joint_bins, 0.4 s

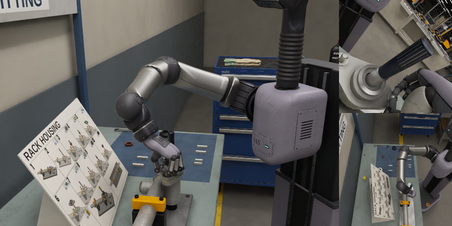R joints 114 24 68 83 -30 -77 -87, 442 28 137, 1 0 -100, -67 74 -1, 0, tips 14 29 90, 16 45 91, 6 38 54, -9 36 47. Torso joints 732. Base. Camera 782 759 572, -41 -86 -31, -90 43 -1

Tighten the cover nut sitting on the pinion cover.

153 149 105 170 121 194 201 0 128 128 128 128 128 128 128 128 128 128 128 128 129 128 128 128
